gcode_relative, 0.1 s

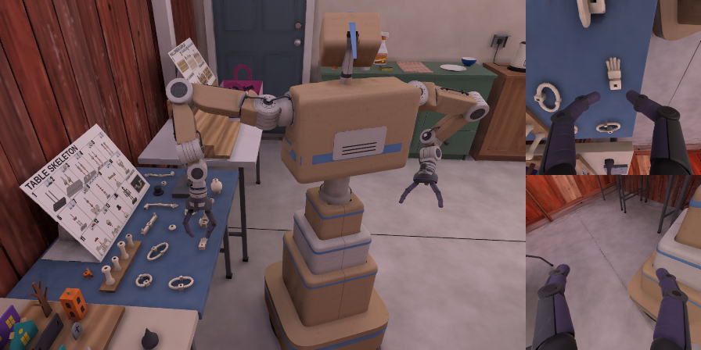R -113 -324 54, -65 56 -51, 74 62 -26, 126, tips 0 -74 146, 0 74 147. L -64 553 59, -23 9 -97, -36 -93 0, 38, tips 0 27 146, 0 -27 146. Base. Camera -1024 586 881, 82 -23 -53, -27 -96 -1

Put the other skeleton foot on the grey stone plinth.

T2 G91 G1 X-0.9 Y-0.2 Z-2.1 A0.1 B0.1 C0.9 S37.4
